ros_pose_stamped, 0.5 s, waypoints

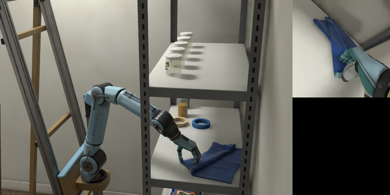R 822 -239 965, 3 0 -100, 100 5 3, 44, tips 15 17 124, 21 77 125, 4 77 125, -13 77 122, -28 79 109. Camera 941 -1700 1815, -20 92 -34, 98 20 -2
pose: {position: {x: 0.8219, y: -0.2391, z: 0.9648}, orientation: {x: 0.690, y: 0.724, z: 0.011, w: 0.011}}
gripper: {position: 0.0441}
thumb: {thumb_x: 0.0153, thumb_y: 0.0175, thumb_z: 0.1244}
index: {index_x: 0.0210, index_y: 0.0765, index_z: 0.1252}
middle: {middle_x: 0.0036, middle_y: 0.0767, middle_z: 0.1251}
ring: {ring_x: -0.0127, ring_y: 0.0767, ring_z: 0.1215}
little: {little_x: -0.0277, little_y: 0.0792, little_z: 0.1091}

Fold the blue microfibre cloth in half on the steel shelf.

pose: {position: {x: 0.8253, y: -0.2392, z: 0.9631}, orientation: {x: 0.689, y: 0.724, z: 0.010, w: 0.011}}
gripper: {position: 0.0339}
thumb: {thumb_x: 0.0152, thumb_y: 0.0223, thumb_z: 0.1244}
index: {index_x: 0.0210, index_y: 0.0715, index_z: 0.1252}
middle: {middle_x: 0.0036, middle_y: 0.0707, middle_z: 0.1251}
ring: {ring_x: -0.0127, ring_y: 0.0708, ring_z: 0.1215}
little: {little_x: -0.0278, little_y: 0.0729, little_z: 0.1091}
